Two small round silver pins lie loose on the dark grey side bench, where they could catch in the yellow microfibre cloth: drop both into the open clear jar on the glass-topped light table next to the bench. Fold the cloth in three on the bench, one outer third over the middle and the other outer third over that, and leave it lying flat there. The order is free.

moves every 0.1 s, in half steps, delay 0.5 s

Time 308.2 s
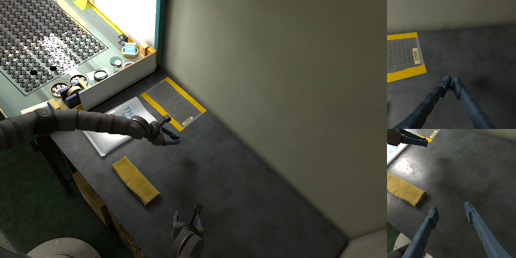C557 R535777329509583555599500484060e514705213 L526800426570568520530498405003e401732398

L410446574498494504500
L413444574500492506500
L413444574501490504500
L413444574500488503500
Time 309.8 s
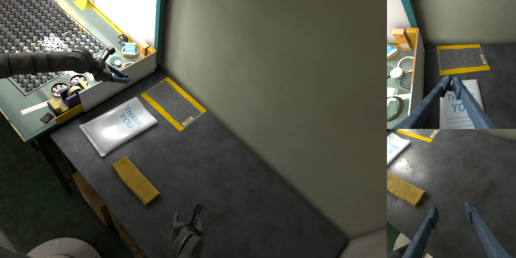C557 R535777329509583555599500484060e514705213 L463764480560573534550499413003e347710425

L431548558493476510500e506506500
L455570537491482514500e528516501
L480578519491486514500
L490572510493490513500
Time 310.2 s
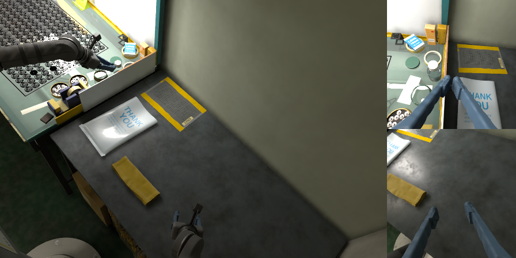C557 R535777329509583555599500484060e514705213 L445763494552576539562497422003e340709425

L496556504496492510500
L497544503496496507500
L500526500
L500512500499498501500
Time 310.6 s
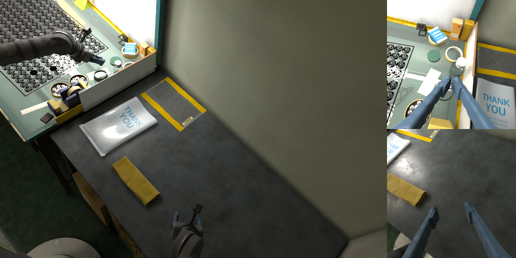C557 R535777329509583555599500484060e514705213 L432770506542580543573497432003e340710425

hold
hold
hold
L500498500500500500518
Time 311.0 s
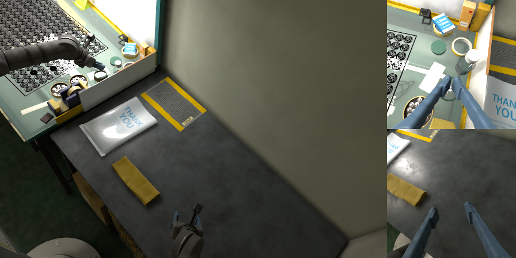C557 R535777329509583555599500484060e514705213 L431781507535584541577500436003e347713425

hold
hold
hold
hold
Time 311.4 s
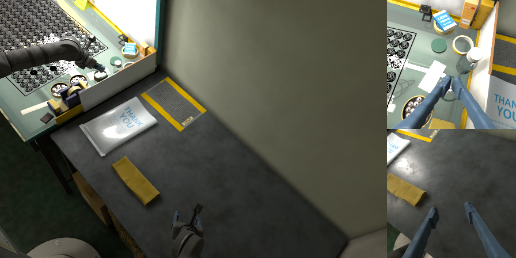C557 R535777329509583555599500484060e514705213 L431783507534585541577500437003e348714425

hold
hold
hold
hold
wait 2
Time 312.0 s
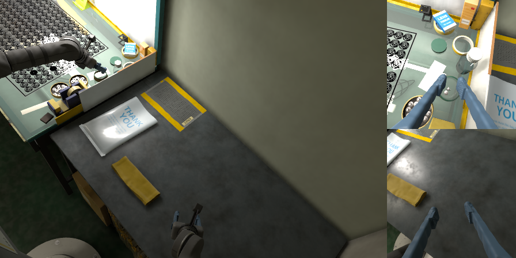C557 R535777329509583555599500484060e514705213 L431783507534585541577500437024e348714425

hold
hold
hold
L499482499501504499511
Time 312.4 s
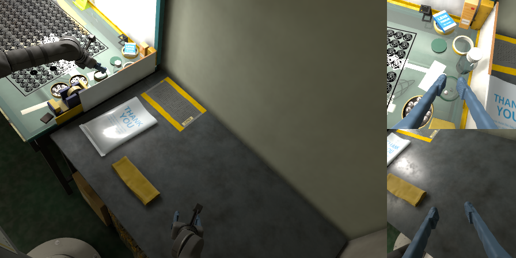C557 R535777329509583555599500484060e514705213 L431783507534585541577500437024e348714425

L499462496506508497530
L497434494509512495500
L496418490510516493540
L493402484512518492524e439464500
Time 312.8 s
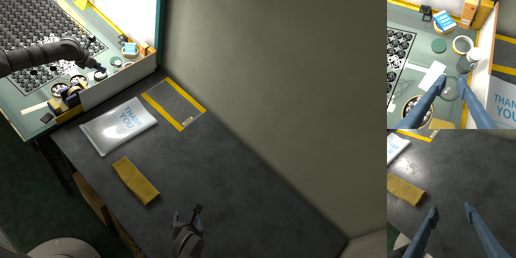C557 R535777329509583555599500484060e514705213 L431783507534585541577500437024e348714425

L488396473510520490529e428462497
L479404451509524492500
L468420431506526492500
L462440420503524492500
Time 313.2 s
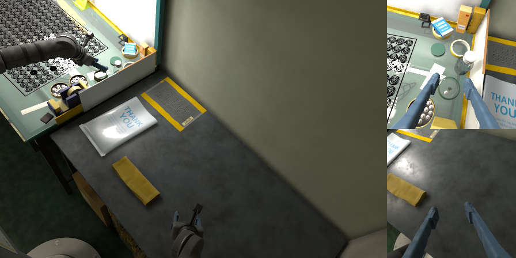C557 R535777329509583555599500484060e514705213 L431775506538582542574501433060e344712425

L462458420502522493500
L469472430500518494500
L475480444499514496500
L485490464
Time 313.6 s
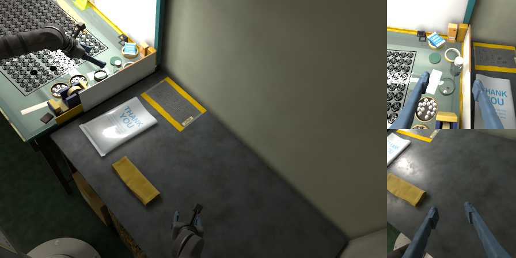C557 R535777329509583555599500484060e514705213 L428757500547577542565502424099e331706425

L493496484499504499500
hold
hold
hold
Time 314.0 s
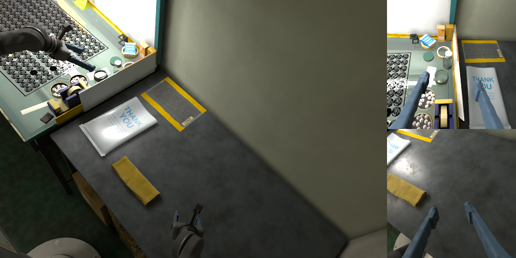C557 R535777329509583555599500484060e514705213 L421750487555574538555501417099e315704421

hold
hold
hold
hold
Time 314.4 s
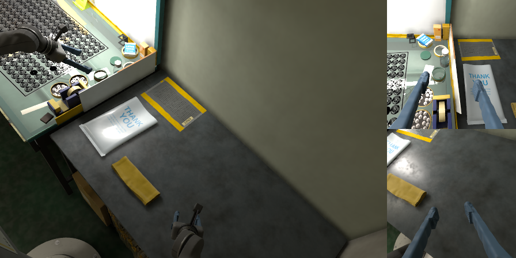C557 R535777329509583555599500484060e514705213 L420749484557574536553500415099e310704419

hold
hold
hold
hold
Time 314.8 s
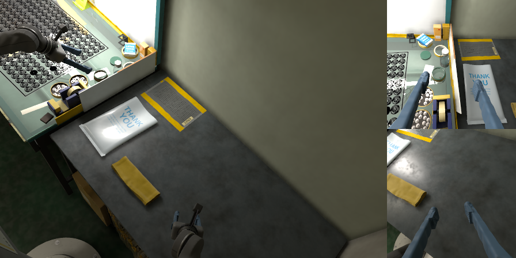C557 R535777329509583555599500484060e514705213 L420749484557574536553500415099e310704419

hold
hold
hold
hold
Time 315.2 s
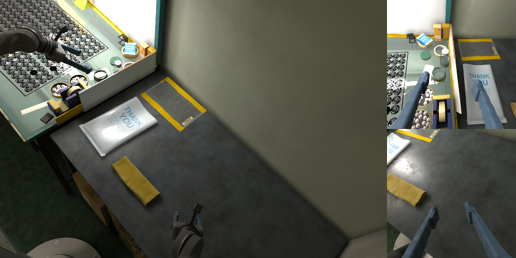C557 R535777329509583555599500484060e514705213 L420749484557574536553500415099e310704419

done
